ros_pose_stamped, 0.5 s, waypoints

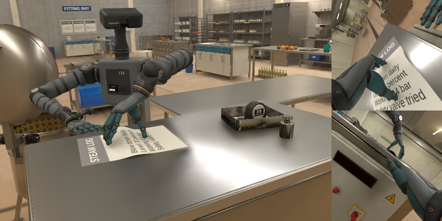R 454 46 1069, 27 52 -81, 44 68 59, 30, tips 55 104 75, 27 144 96, 5 154 102, -17 145 97, -39 121 88. L 605 273 1183, 21 15 -96, -65 76 -2, 96, tips 14 11 123, 20 -102 125, 4 -105 126, -13 -104 122, -27 -100 105. Camera 1368 670 1509, -91 -32 -28, -32 95 -4
right_pose: {position: {x: 0.4538, y: 0.0457, z: 1.0690}, orientation: {x: 0.260, y: 0.914, z: 0.304, w: 0.064}}
right_gripper: {position: 0.0299}
right_thumb: {thumb_x: 0.0552, thumb_y: 0.1038, thumb_z: 0.0745}
right_index: {index_x: 0.0265, index_y: 0.1438, index_z: 0.0963}
right_middle: {middle_x: 0.0046, middle_y: 0.1535, middle_z: 0.1019}
right_ring: {ring_x: -0.0173, ring_y: 0.1451, ring_z: 0.0971}
right_little: {little_x: -0.0391, little_y: 0.1208, little_z: 0.0881}
left_pose: {position: {x: 0.6048, y: 0.2726, z: 1.1828}, orientation: {x: -0.348, y: 0.928, z: 0.035, w: 0.128}}
left_gripper: {position: 0.0960}
left_thumb: {thumb_x: 0.0141, thumb_y: 0.0105, thumb_z: 0.1230}
left_index: {index_x: 0.0204, index_y: -0.1016, index_z: 0.1255}
left_middle: {middle_x: 0.0042, middle_y: -0.1047, middle_z: 0.1258}
left_ring: {ring_x: -0.0129, ring_y: -0.1042, ring_z: 0.1219}
left_little: {little_x: -0.0271, little_y: -0.1000, little_z: 0.1045}

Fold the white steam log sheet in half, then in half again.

right_pose: {position: {x: 0.4527, y: 0.0462, z: 1.0696}, orientation: {x: 0.260, y: 0.914, z: 0.303, w: 0.064}}
right_gripper: {position: 0.0303}
right_thumb: {thumb_x: 0.0559, thumb_y: 0.1034, thumb_z: 0.0745}
right_index: {index_x: 0.0266, index_y: 0.1434, index_z: 0.0961}
right_middle: {middle_x: 0.0048, middle_y: 0.1529, middle_z: 0.1021}
right_little: {little_x: -0.0394, little_y: 0.1224, little_z: 0.0857}
left_pose: {position: {x: 0.5300, y: 0.2603, z: 1.1800}, orientation: {x: -0.433, y: 0.892, z: 0.046, w: 0.120}}
left_gripper: {position: 0.0945}
left_thumb: {thumb_x: 0.0167, thumb_y: 0.0064, thumb_z: 0.1238}
left_index: {index_x: 0.0213, index_y: -0.1044, index_z: 0.1243}
left_middle: {middle_x: 0.0042, middle_y: -0.1049, middle_z: 0.1257}
left_ring: {ring_x: -0.0129, ring_y: -0.1044, ring_z: 0.1219}
left_little: {little_x: -0.0277, little_y: -0.1023, little_z: 0.1031}
